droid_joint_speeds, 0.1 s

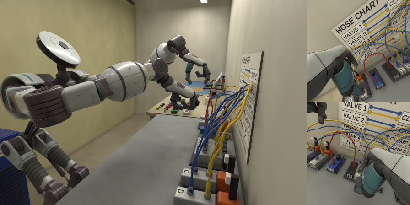R joints 131 32 -79 90 69 -68 67, 892 13 190, 3 34 -94, 100 1 3, 9, tips 24 37 134, 26 79 135, 9 54 94. L joints 139 39 -74 81 68 -82 40, 927 209 312, 10 0 -99, -99 1 -10, 42, tips 22 -15 147, 22 -100 148, 8 -54 93. Torso joints 282. Base. Camera 1027 -892 433, -30 93 -22, 95 32 1

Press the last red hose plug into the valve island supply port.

[0.20, 0.37, 0.05, 0.43, 0.21, -0.29, -0.27, 0.93, 0.000, 0.000, 0.000, 0.000, 0.000, 0.000, 0.000, 0.000, 0.000, 0.13, 0.37, -0.10, 0.62, 0.22, 0.08, 0.08, 0.65, 0.000, 0.000, 0.000, 0.000, 0.000, 0.000, 0.000, 0.000, 0.000, -0.042, 0.000, 0.000, 0.00]
